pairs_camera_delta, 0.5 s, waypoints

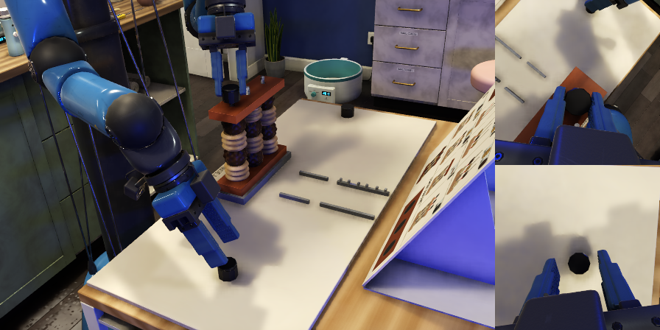R -38 119 784, 51 80 32, -27 50 -82, 48. L -29 -132 917, 6 100 4, -100 6 4, 30. Base. Camera 559, -7 -86 -50

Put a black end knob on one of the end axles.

R: position x=+0 y=+0 z=+0 | L: position x=+0 y=+6 z=+2 grip=-29
